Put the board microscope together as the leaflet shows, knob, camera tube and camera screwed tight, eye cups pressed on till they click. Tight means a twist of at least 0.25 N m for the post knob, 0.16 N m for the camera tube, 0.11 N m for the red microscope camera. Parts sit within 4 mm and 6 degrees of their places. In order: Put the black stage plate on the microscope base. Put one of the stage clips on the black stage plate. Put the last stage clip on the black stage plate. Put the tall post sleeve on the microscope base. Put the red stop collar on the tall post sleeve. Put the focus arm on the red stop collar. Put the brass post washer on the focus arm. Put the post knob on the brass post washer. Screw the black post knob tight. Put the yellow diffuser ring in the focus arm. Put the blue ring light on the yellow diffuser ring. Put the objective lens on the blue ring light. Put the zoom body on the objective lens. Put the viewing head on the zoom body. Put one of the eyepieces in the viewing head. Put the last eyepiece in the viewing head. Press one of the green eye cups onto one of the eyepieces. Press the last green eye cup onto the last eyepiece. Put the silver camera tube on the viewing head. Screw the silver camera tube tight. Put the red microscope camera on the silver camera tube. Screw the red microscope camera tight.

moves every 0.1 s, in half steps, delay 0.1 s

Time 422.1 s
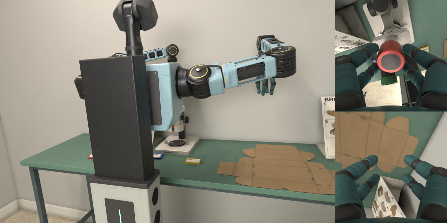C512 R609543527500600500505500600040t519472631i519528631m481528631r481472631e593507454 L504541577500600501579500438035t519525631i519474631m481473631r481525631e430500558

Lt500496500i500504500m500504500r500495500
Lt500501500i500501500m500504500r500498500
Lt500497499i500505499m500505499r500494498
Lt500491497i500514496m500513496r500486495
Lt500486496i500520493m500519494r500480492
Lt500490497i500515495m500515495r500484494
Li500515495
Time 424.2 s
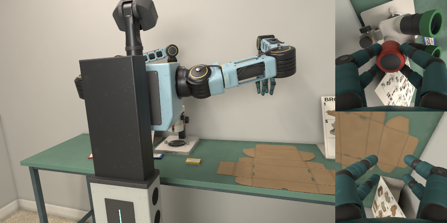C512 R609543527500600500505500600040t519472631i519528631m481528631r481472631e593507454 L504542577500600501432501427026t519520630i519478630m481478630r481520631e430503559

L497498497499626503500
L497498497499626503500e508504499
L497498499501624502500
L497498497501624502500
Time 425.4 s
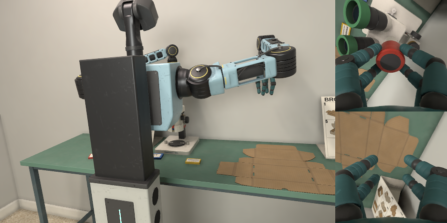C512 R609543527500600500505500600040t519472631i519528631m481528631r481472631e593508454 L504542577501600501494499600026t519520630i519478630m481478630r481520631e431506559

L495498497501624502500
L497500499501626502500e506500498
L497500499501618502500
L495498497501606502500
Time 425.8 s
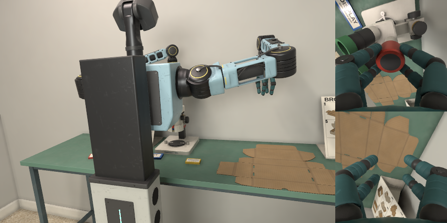C512 R609543527500600500505500600040t519472631i519528631m481528631r481472631e593508454 L504542577500600501565499576026t519520630i519478630m481478630r481520631e431507559

L495498497500578500500
L495498497500544500500
hold
L495498497502504499500
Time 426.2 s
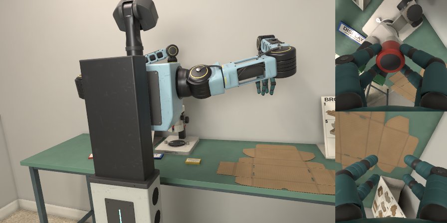C512 R609543527500600500505500600040t519472631i519528631m481528631r481472631e593508454 L504542577500600501591500541026t519520630i519478630m481478630r481520631e431507559

hold
hold
L497498499500500500500
hold
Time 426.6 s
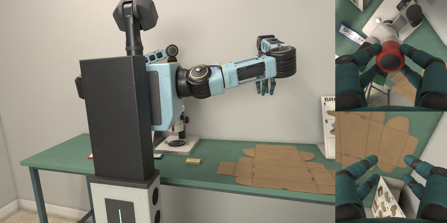C512 R609543527500600500505500600040t519472631i519528631m481528631r481472631e593508454 L504542577500600501591499541026t519520630i519478630m481478630r481520631e431507559

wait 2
L495498497t500494499i500511497m500511497r500489497
Lt500500499i500501500m500501500r500501500
Lt500502500i500498500m500498500r500502500
Lt500504500i500496500m500496500r500504500
Lt500505500i500494500m500494500r500507500
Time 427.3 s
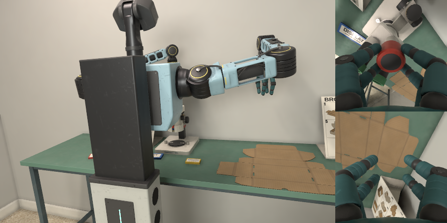C512 R609543527500600500505500600040t519472631i519528631m481528631r481472631e593508454 L504542577500600501591499541030t519523630i519477631m481477631r481522631e431507559

Lt500506501i500494500m500494500r500507500
Li500496500m500496500
Lr500502500
hold
hold
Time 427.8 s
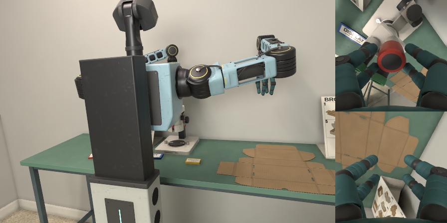C512 R609543527500600500505500600040t519472631i519528631m481528631r481472631e593508454 L503542577500600501591499541042t519529631i519471631m481471631r481529631e431507559

L497500499500484500500
L497500499500452500500
L497500499499418498500e504492499
L497498497499392498500
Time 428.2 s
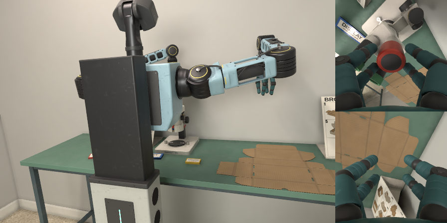C512 R609543527500600500505500600040t519472631i519528631m481528631r481472631e593508454 L504542577500600501583499556042t519529631i519471631m481471631r481529631e431507559

L495498497499376498500
L497498499499370498500
L497498499499368498500
L497500499500368500500e503494497
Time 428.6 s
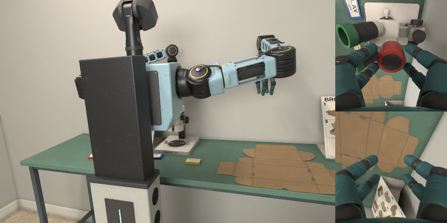C512 R609543527500600500505500600040t519472631i519528631m481528631r481472631e593507454 L504542577500600501523499597042t519529631i519471631m481471631r481529631e431506559

L497500499500368500500
L497498499499368498500
L497498497501368497500
L495498497499368498500e499492498
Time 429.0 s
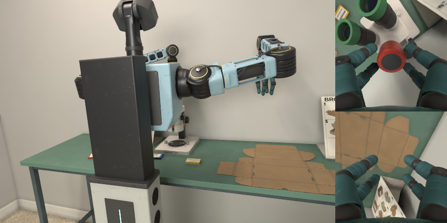C512 R609543527500600500505500600040t519472631i519528631m481528631r481472631e593508454 L504542577500600501444499583042t519529631i519471631m481471631r481529631e431506559

L496500499499370498500
L496498499499368498500
L497498499499368498500
L497498499499368498500e501492497
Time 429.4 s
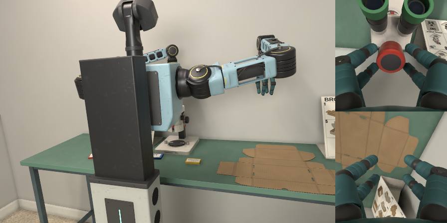C512 R609543527500600500505500600040t519472631i519528631m481528631r481472631e593508454 L503542577500600501401500517042t519529631i519471631m481471631r481529631e431505559

L497500499499368498500
L497500499501368497500
L497500497501368497500
L497498497499370498500e501490497
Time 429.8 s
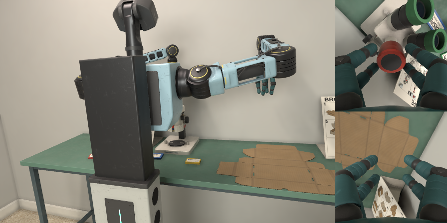C512 R609543527500600500505500600040t519472631i519528631m481528631r481472631e593508454 L504542577500600501420501439042t519529631i519471631m481471631r481529631e431503559

L495498497499370498500
L496498499499368498500
L497498499501368497500
L497498499499368498500e503490497
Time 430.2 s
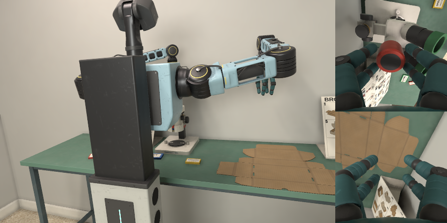C512 R609543527500600500505500600040t519472631i519528631m481528631r481472631e593507454 L503542577500600501489501401042t519529631i519471631m481471631r481529631e430502558

L497500497499376498500
L497500497499388498500
L497498497502416499500t500495500i500504500m500504500r500495500
L497498499502454499500
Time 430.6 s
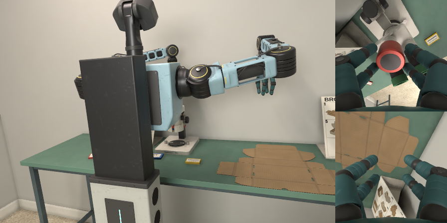C512 R609543527500600500505500600040t519472631i519528631m481528631r481472631e593507454 L504542577500600501559500419042t519529631i519471631m481471631r481529631e430501558

L497498499500482500500t500495500i500504500r500495500
Lt500495500i500504500m500504500r500495500
Lt500495500i500504500m500504500r500495500
L496500499t500495500i500504500m500504500r500495500
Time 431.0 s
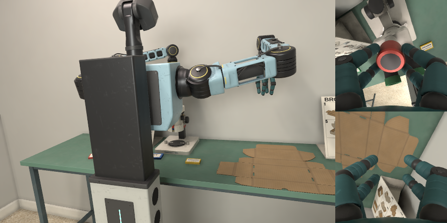C512 R609543527500600500505500600040t519472631i519528631m481528631r481472631e593507454 L504542577500600501570501428031t519523631i519475631m481475631r481523631e430500558

Lt499500500i500499500m500501500r500498500
Lt500494498i500508498m500508498r500492497
Lt500489496i500517495m500516495r500483494
Lt500486495i500520493m500519493r500480492
Lt500490496i500515495m500515495r500485495
Lt500490497
Lm500514496
hold
L497498499500518500500
L497498499500548500500
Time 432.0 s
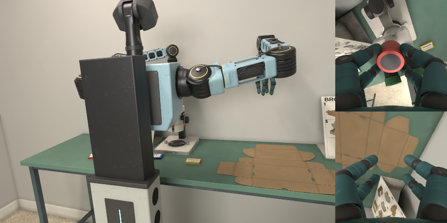C512 R609543527500600500505500600040t519472631i519528631m481528631r481472631e593507454 L504542577500600501569501428026t519520630i519478631m481478630r481520631e430500558

L497498499500582500500e504502499
L497498497500608500500i500516495m500515495r500484494
L497498497500622500500t499488496i500518494m500517494r500482493
L497498499500630500500t499487495i500520492m500520493r500480492
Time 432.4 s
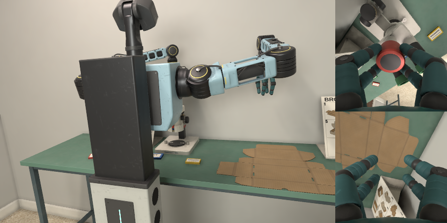C512 R609543527500600500505500600040t519472631i519528631m481528631r481472631e593508454 L504542577500600501534501406026t519520631i519478631m481478630r481520631e430501558

L497500499501632502500t499486495i500521492m500521492r500479491e504506501
L497498499501632502500
L497498499501632502500
L497498499500632500500
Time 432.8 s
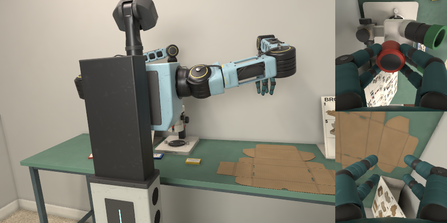C512 R609542527500600500505500600040t519472631i519528631m481528631r481472631e593507454 L504542577500600501456501410026t519520630i519478630m481478630r481520630e430502558

L497498499500632500500e504506501
L497498497499632503500
L497498497501632502500
L497500497501632502500
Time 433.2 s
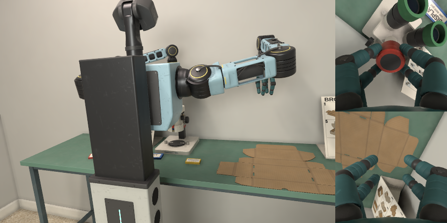C512 R609543527500600500505500600040t519472631i519528631m481528631r481472631e593508454 L504542577500600501404501471026t519520630i519478630m481478630r481520630e430504559

L497500499501632502500e506504500
L497498497501632502500
L497498497501632502500
L497500497501632502500
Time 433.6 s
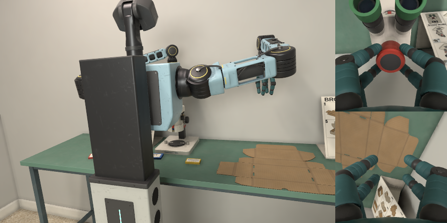C512 R609542527500600500505500600040t519472631i519528631m481528631r481472631e593507454 L504542577500600501413500550026t519520630i519478630m481478630r481520630e431505559

L497500497501632502500e504500499
L497500497501632502500
L497498497501632502500
L495500497501632502500
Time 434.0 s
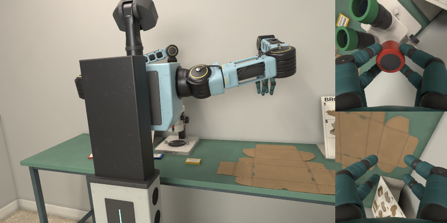C512 R609543527500600500505500600040t519472631i519528631m481528631r481472631e593508454 L504542577501600501477499597026t519520630i519478630m481478630r481520630e431506559

L495500497501632502500
L495500497501632502500e506504500
L497500499501624502500
L497500499501612502500
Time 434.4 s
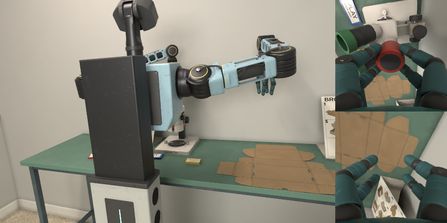C512 R609543527500600500505500600040t519472631i519528631m481528631r481472631e593508454 L504542577500600501546499589026t519520630i519478630m481478630r481520630e431507559

L497500497503582501500
L495500497502546499500
L495498497500518500500
hold
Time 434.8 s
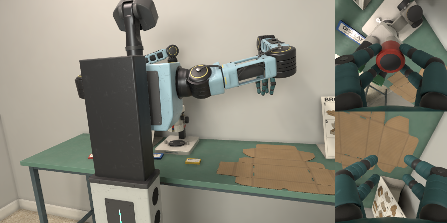C512 R609543527500600500505500600040t519472631i519528631m481528631r481472631e593507454 L504542577500600501591499542026t519520630i519478630m481478630r481520630e431508559

hold
Lt500491497i500515495m500514495r500486495
Lt500495499i500507498m500507498r500493498
Lt500499500i500501500m500501500r500499500
Lt500502500i500498500m500498500r500502500
Lt500504500i500496500m500496500r500504500
Lt500507500i500494500m500494500r500506500
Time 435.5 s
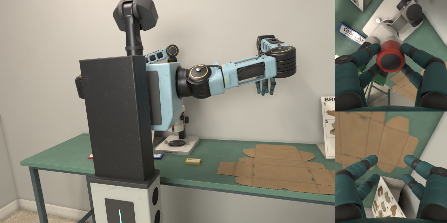C512 R609543527500600500505500600040t519472631i519528631m481528631r481472631e593507454 L504542577500600501591500541030t519522631i519476631m481477631r481522631e431508559

Lt499507500i500493500m500493500r500507500
L497500499i500497500m500496500
Lt500502500r500503500
hold
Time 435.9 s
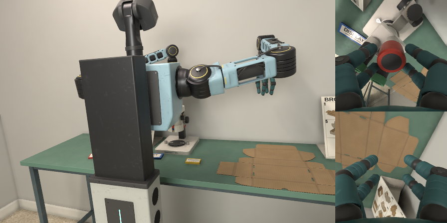C512 R609543527500600500505500600040t519472631i519528631m481528631r481472631e593507454 L504542577500600501591500541042t518529631i519471631m481471631r481529631e431508559

hold
L496498499500484500500e499494498
L496498499502454499500
L496498499501422497500
L497500497499398498500
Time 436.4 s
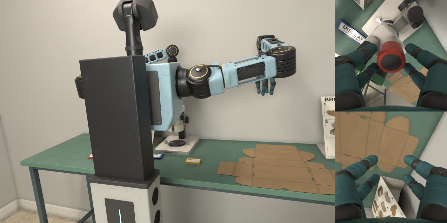C512 R609543527500600500505500600040t519472631i519528631m481528631r481472631e593507454 L503542577500600501587500550042t519530631i519471631m481471631r481529631e431507559

L497500497499384498500e504496499
L497500497499378498500
L497498499499374498500
L497498499499374498500e501492497
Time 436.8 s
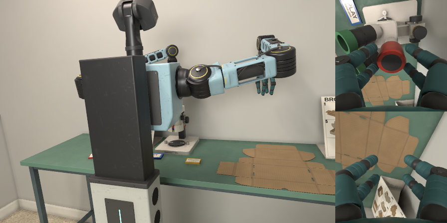C512 R609543527500600500505500600040t519472631i519528631m481528631r481472631e593507454 L503542577500600501537499593042t519529631i519471631m481471631r481529631e431507559

L497498499499374498500
L497498499500376500500
L497500499499376498500
L497500499499376498500
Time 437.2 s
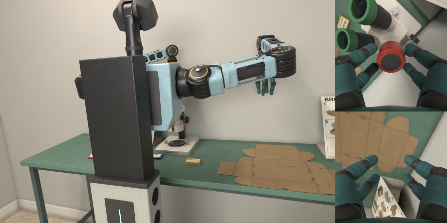C512 R609543527500600500505500600040t519472631i519528631m481528631r481472631e593508454 L504542577500600501461499592042t519529631i519471631m481471631r481529631e431505559

L497500497499374498500e499494498
L495498497499374498500
L495498497499374498500
L497498499499376498500
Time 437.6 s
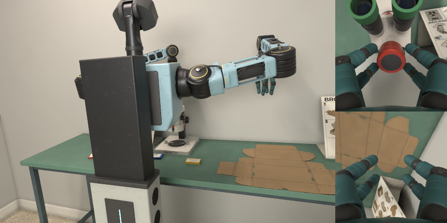C512 R609543527500600500505500600040t519472631i519528631m481528631r481472631e593508454 L504542577500600501408500538042t519529631i519471631m481471631r481529631e431505559

L497498499499376498500e501492497
L497500499499376498500
L497498499501374497500
L497500497499374498500
